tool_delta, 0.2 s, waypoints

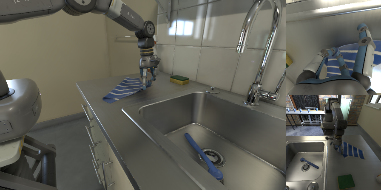R 33 193 628, 11 99 -4, -93 12 34, 0, tips 0 2 122, 76 0 121, 0 10 126, -76 0 122. Camera 1150, 0 38 93, 100 0 0

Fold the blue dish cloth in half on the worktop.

R501496501500500500500t500526477i500500500m500457459
